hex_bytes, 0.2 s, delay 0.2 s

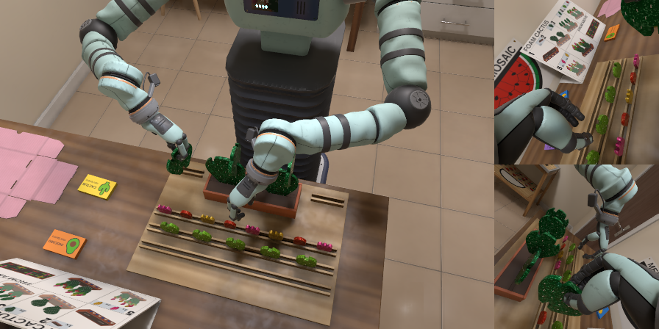R -199 690 509, -1 100 -1, 81 0 -59, 5, tips 13 30 104, 18 47 105, 3 48 105. L -48 750 393, 4 100 8, 74 -9 67, 21, tips 13 -23 104, 18 -56 106, 3 -56 105. Base. Camera 934, -5 83 56, 100 6 0

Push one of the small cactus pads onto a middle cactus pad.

9198C67E08078056A1F7A80080080080080080080080080082171798C7B581459DBEF800800800800800800800800800800800800
